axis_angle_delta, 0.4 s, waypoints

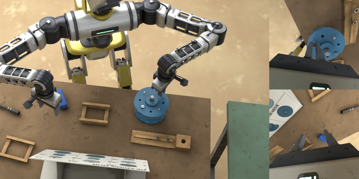R 362 -294 961, 0 0 -100, -72 -70 0, 65. L 372 182 912, -1 0 -100, 59 -81 -1, 12. Base. Camera 1249 -288 2466, -50 20 -84, 28 96 6

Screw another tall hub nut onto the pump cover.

right position: 0.0 0.0 0.0
left position: -0.1 -0.1 -0.2; gripper: 0.0
base: 0.0 0.0 0.0
